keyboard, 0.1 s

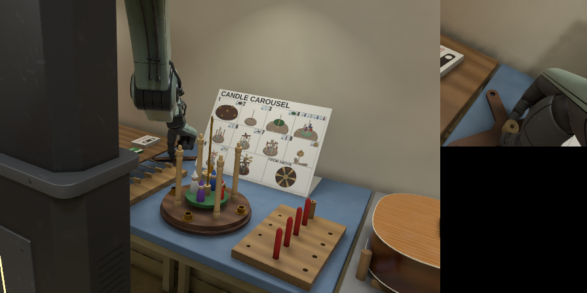R -130 499 1296, -17 97 15, 51 -5 86, 7, tips 20 37 148, 21 75 150, 8 51 86, -13 48 76. Base. Camera 527, 2 34 94, 100 -7 0

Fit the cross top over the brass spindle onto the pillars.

> r2 x7 thumb 0 2 0 index 1 -1 0 middle 0 -1 -1
